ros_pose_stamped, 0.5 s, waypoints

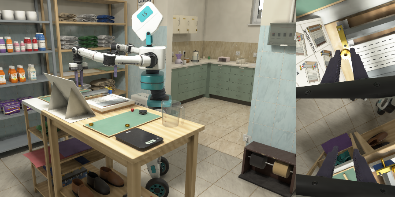R 387 -132 165, 0 -1 -100, -27 96 -1, 38. L 579 281 163, 0 1 -100, -77 -64 -1, 23. Base. Camera -92 2108 572, 8 -96 -26, -100 -8 1
right_pose: {position: {x: 0.3865, y: -0.1316, z: 0.1648}, orientation: {x: 0.138, y: -0.990, z: 0.005, w: 0.001}}
right_gripper: {position: 0.0380}
left_pose: {position: {x: 0.5790, y: 0.2807, z: 0.1625}, orientation: {x: -0.907, y: 0.422, z: 0.000, w: 0.004}}
left_gripper: {position: 0.0234}
base: {forward: 0.0000, left: 0.0000, turn_left: 0.000}

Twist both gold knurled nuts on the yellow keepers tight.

right_pose: {position: {x: 0.3931, y: 0.0662, z: 0.1540}, orientation: {x: 0.335, y: -0.942, z: 0.003, w: -0.003}}
left_pose: {position: {x: 0.5789, y: 0.2806, z: 0.1625}, orientation: {x: -0.907, y: 0.422, z: 0.000, w: 0.004}}
left_gripper: {position: 0.0136}
base: {forward: 0.0000, left: 0.0001, turn_left: 0.000}
